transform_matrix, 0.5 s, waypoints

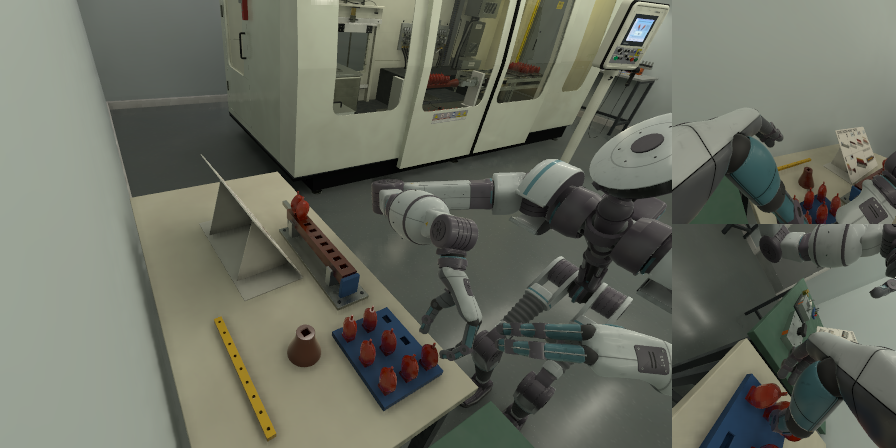R 684 -56 107, 51 -3 -86, 5 100 -1, 52, tips 21 22 153, 34 94 155, 9 94 155. L 710 103 321, 8 -76 -65, -89 24 -39, 119, tips 21 14 152, 30 -130 154, 6 -130 154. Base. Camera 1212 187 769, -50 -64 -58, -82 56 9
right matrix: -0.861 0.048 0.506 0.684 0.038 0.999 -0.030 -0.056 -0.507 -0.006 -0.862 0.107; gripper: 0.052; thumb: 0.021 0.022 0.153; index: 0.034 0.094 0.155; middle: 0.009 0.094 0.155
left matrix: -0.452 -0.889 0.077 0.710 -0.607 0.243 -0.756 0.103 0.654 -0.388 -0.650 0.321; gripper: 0.119; thumb: 0.021 0.014 0.152; index: 0.030 -0.130 0.154; middle: 0.006 -0.130 0.154
base: 0.000 0.000 0.000

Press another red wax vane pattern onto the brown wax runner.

right matrix: -0.863 0.037 0.505 0.691 0.030 0.999 -0.022 -0.057 -0.505 -0.004 -0.863 0.063; gripper: 0.045; thumb: 0.021 0.026 0.153; index: 0.033 0.089 0.155; middle: 0.009 0.089 0.155
left matrix: -0.452 -0.889 0.077 0.710 -0.607 0.243 -0.756 0.102 0.653 -0.389 -0.650 0.322
